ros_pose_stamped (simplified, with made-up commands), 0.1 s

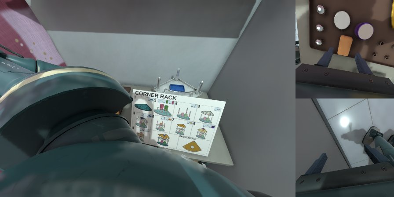R 33 -376 443, 1 -3 -100, -53 85 -3, 110. L 139 526 889, 0 0 -100, 70 71 0, 64. Base. Head 52 46. Camera 79 63 1386, 43 55 -72, 78 -62 0
right_pose: {position: {x: 0.0326, y: -0.3764, z: 0.4432}, orientation: {x: -0.274, y: 0.962, z: -0.015, w: 0.003}}
right_gripper: {position: 0.1100}
left_pose: {position: {x: 0.1389, y: 0.5264, z: 0.8893}, orientation: {x: 0.381, y: 0.925, z: -0.002, w: 0.000}}
left_gripper: {position: 0.0636}
base: {forward: 0.0000, left: 0.0000, turn_left: 0.000}
head: {pan: 0.901, tilt: 0.801}

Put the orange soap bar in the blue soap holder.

right_pose: {position: {x: 0.0322, y: -0.3767, z: 0.4432}, orientation: {x: -0.274, y: 0.962, z: -0.015, w: 0.002}}
left_pose: {position: {x: 0.1365, y: 0.5235, z: 0.8686}, orientation: {x: 0.382, y: 0.924, z: -0.002, w: 0.000}}
base: {forward: 0.0001, left: 0.0000, turn_left: 0.000}
